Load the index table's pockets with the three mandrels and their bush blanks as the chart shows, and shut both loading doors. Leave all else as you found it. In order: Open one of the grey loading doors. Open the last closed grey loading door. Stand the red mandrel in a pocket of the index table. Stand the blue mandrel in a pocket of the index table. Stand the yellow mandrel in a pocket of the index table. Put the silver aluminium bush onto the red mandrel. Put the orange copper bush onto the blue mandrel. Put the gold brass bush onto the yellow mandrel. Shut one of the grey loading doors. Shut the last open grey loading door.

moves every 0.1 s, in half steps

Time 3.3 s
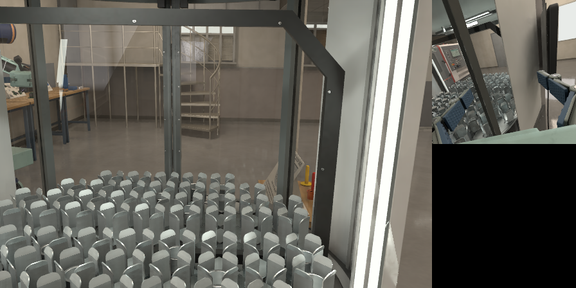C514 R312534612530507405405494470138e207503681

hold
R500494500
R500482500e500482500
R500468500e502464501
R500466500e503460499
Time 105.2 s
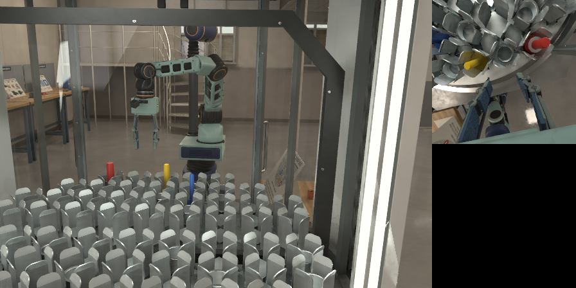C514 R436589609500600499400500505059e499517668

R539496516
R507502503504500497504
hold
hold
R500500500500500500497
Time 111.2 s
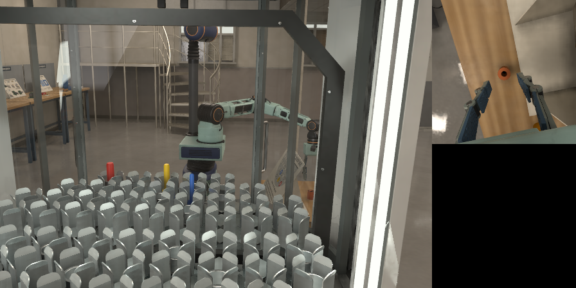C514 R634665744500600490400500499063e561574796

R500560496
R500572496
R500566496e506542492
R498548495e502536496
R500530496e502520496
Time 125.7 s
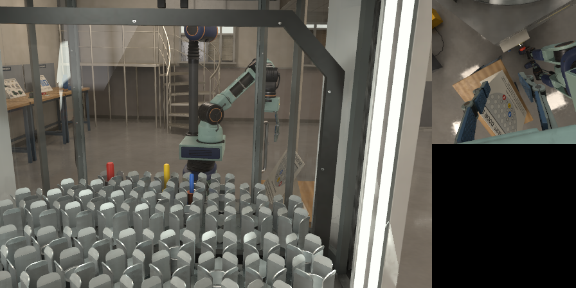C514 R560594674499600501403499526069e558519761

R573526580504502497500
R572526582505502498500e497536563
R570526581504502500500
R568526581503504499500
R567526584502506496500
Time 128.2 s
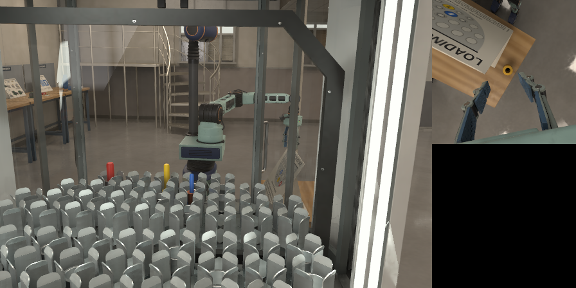C514 R614638804495600495434500575069e530568818

R508604530503506499500e505556503
R506604516
R504594506
R504576502
R502550501
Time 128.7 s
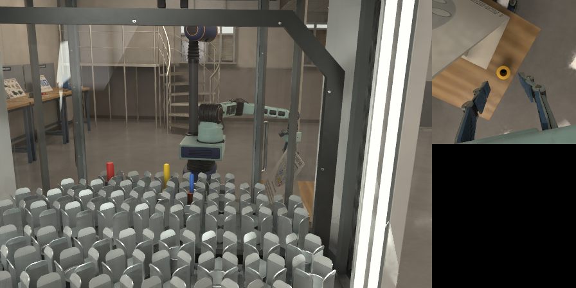C514 R615662808495600496436500577069e531581818

R500530500
R500512500
R501504498
hold
hold
R499530497499500502500
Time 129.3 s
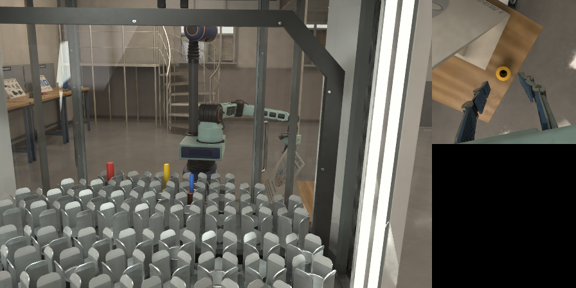C514 R615665808496600497436500577069e531583818

R499560493496500503500e508538493
R499574493e503546493
R499568497e501538494
R498548499
R498530499
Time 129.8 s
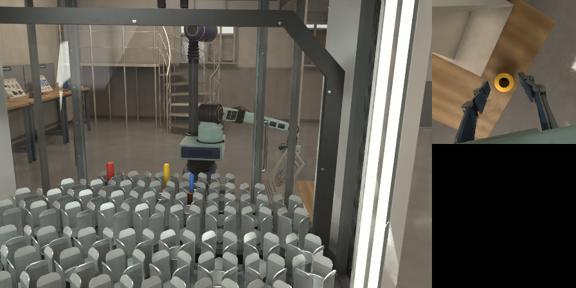C514 R615682806494600495436500577069e533592816

R498514499
R500506500
R500502500
hold
R500500500500500500460
R500500500500500500460
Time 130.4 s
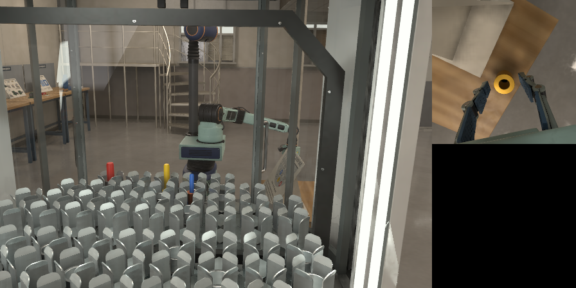C514 R615683806494600495436500577069e533593816

R500500500500500500460
R500500500500500500460
R500500500500500500460
R500500500500500500490
R500500500500500500490
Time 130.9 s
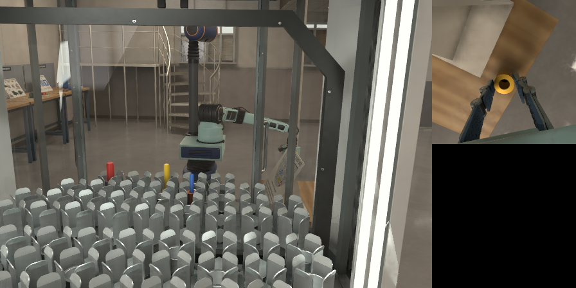C514 R615683806494600495436500577045e533593816

R500500500500500500490
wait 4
R500484500
R500464500
R502430501501500498500
R502400501e493452510
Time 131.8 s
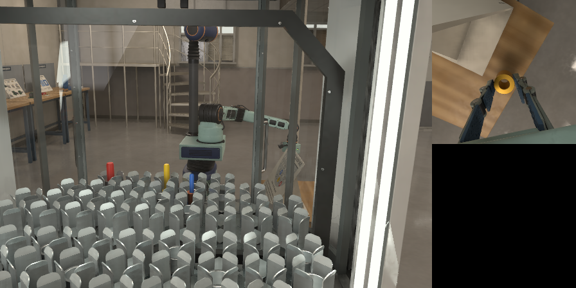C514 R615676806495600495436500577045e532589817

R503386504e497448507
R501386503e498446504
R504384502
R502386501
R501386503
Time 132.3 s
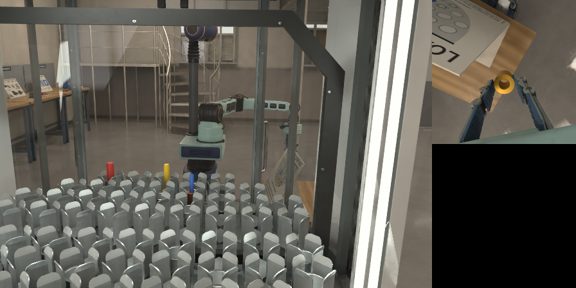C514 R615649807495600496436500576045e531573818

R500386500e501448494
R498386490
R496396480
R496438485
R498478495
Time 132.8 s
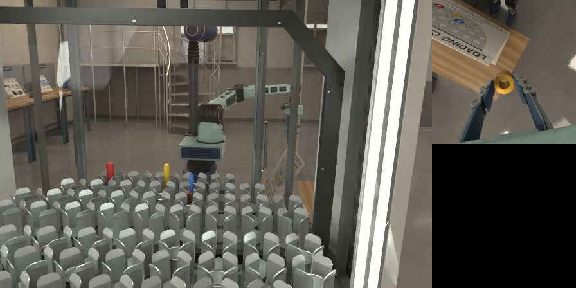C514 R615619804495600496436500577045e531560816

hold
R499498502500498500500
hold
R500498500
R498492495
